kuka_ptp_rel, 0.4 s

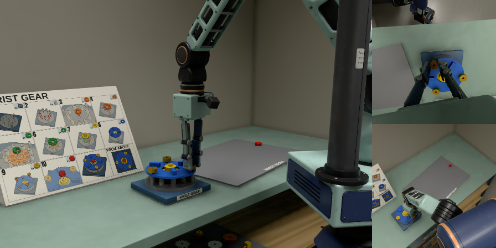R joints -87 31 -40 115 29 44 163, 283 355 91, 0 0 -100, -73 69 0, 25. Torso joints 381. Base. Camera -691 492 386, 97 -12 -19, -12 -99 0

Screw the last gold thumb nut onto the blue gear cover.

PTP_REL {A1 -0.01, A2 0.04, A3 -0.01, A4 0.11, A5 0.00, A6 -0.06, A7 0.10}
GRIP(36.3)
